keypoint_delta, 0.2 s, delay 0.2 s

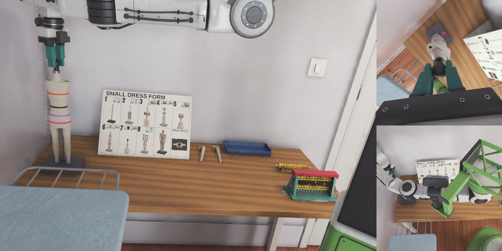R -451 250 1067, 0 100 0, 41 0 91, 28. Base. Camera 683, 4 38 92, 99 -10 0

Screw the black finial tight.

R499500500498500490503499510 B500500500
